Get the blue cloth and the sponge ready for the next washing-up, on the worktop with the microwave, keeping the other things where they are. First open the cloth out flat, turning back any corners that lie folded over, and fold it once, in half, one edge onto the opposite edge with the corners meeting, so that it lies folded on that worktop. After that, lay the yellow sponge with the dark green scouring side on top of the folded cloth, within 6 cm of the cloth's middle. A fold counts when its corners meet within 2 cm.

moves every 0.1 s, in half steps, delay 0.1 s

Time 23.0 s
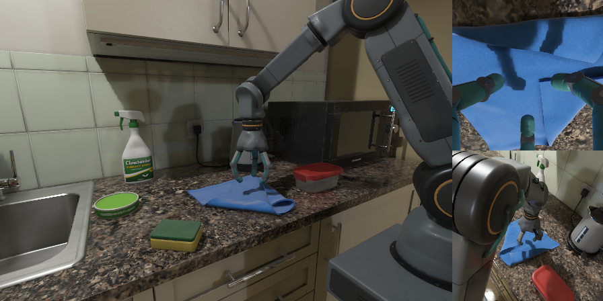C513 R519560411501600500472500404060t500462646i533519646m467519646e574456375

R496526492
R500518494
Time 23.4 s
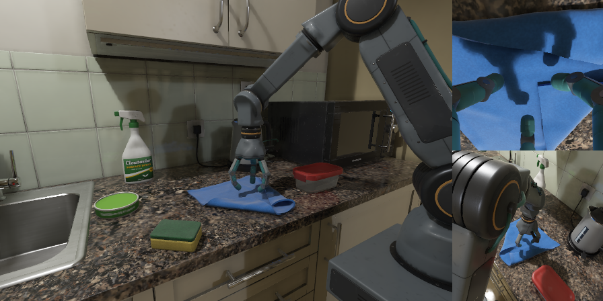C513 R519565410500600500472500404060t500462646i533519646m467519646e573457375

hold
hold
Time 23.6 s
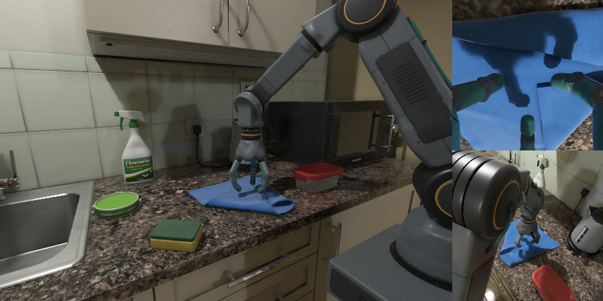C513 R519565410500600500472500404060t500462646i533519646m467519646e573457375

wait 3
R502496500
hold
hold
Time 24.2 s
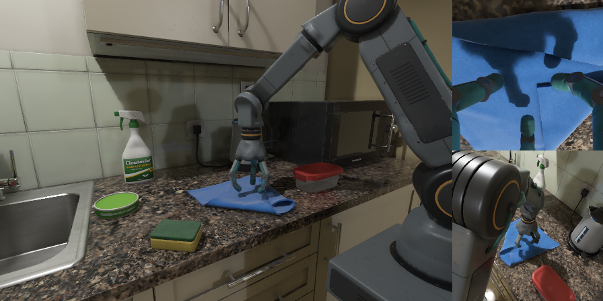C513 R519565410500600500472500404060t500462646i533519646m467519646e573457375

hold
R500512498
R498522494
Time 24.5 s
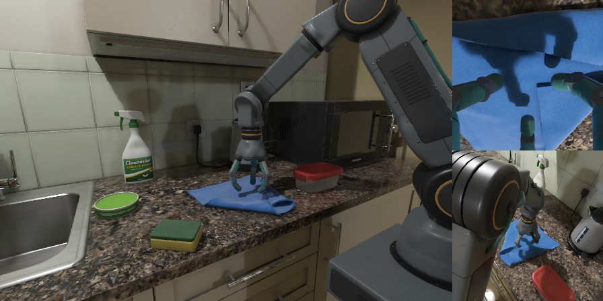C513 R519565410500600500472500404060t500462646i533519646m467519646e573457375

R495524476
R489516460502500502500
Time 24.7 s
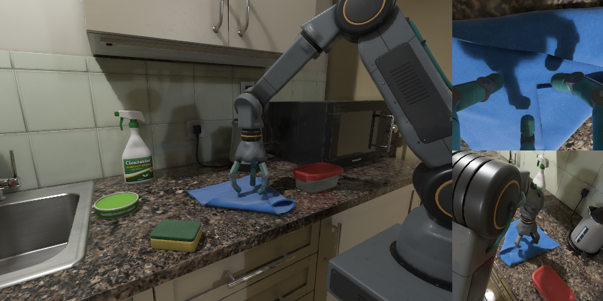C513 R518568409500600500472500404060t500462646i533519646m467519646e571457375

R486506444
R482500437
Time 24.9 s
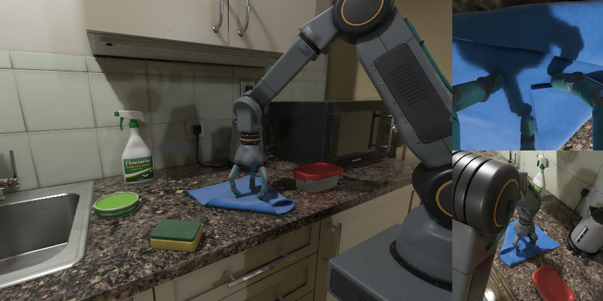C513 R517569404500600501472500404060t500462646i533519646m467519646e571457373

R482498435
R482498435
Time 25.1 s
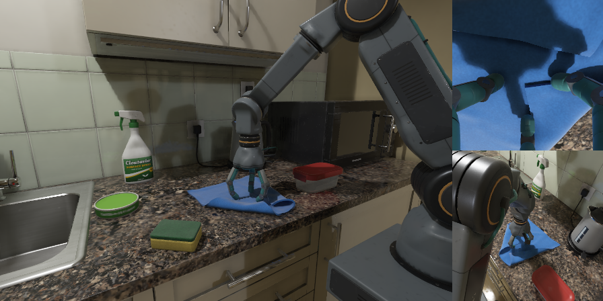C513 R515569399500600501472501404060t500462646i533519646m467519646e570457371

R482500433
R482500433
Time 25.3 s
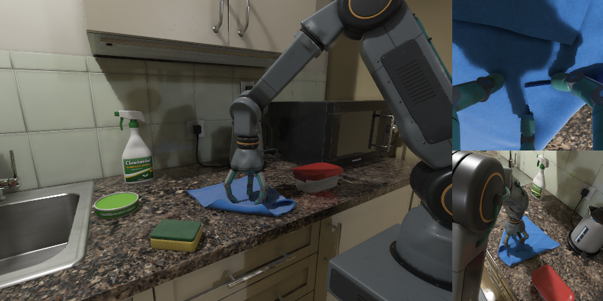C513 R513569393500600501472501404060t500462646i533519646m467519646e570456368

R482500433
R484496436
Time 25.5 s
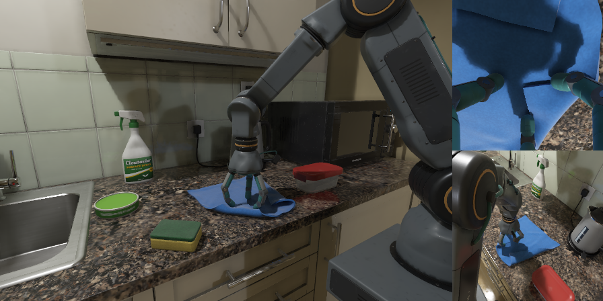C513 R512569389500600501472501404060t500462646i533519646m467519646e569456366

R484480440
R489464452498498500500
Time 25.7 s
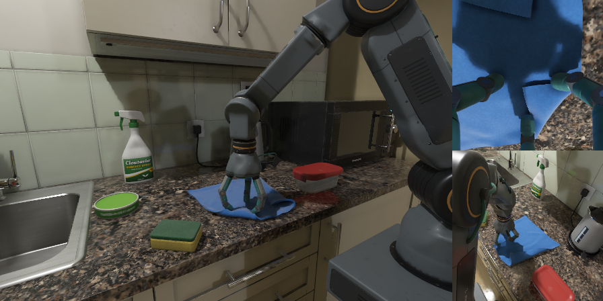C513 R511569383500600501472501404060t500462646i533519646m467519646e569456363

R504454486498494500500
R523454525498492500500
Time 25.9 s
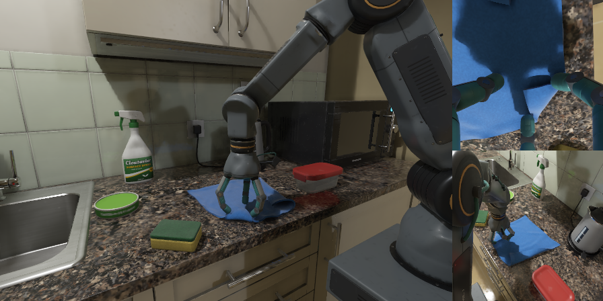C513 R510565379500600501472501404060t500462646i533519646m467519646e571455361

R540468563500492500500
R550486581500492500500
